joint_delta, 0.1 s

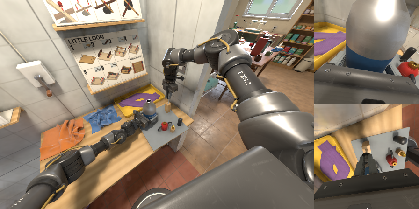R joints 107 25 -132 70 -62 26 -144, 635 -324 177, 0 0 -100, -98 -19 0, 12. L joints 50 3 -88 61 8 5 -125, 617 -176 68, 46 -87 -17, -89 -46 0, 92. Torso joints 790. Base. Head -22 45. Camera 127 -30 669, 66 -26 -70, -37 -93 0

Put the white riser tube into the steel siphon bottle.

R500502501503501497502495 L499502500500502502499488 B500500500 E499500
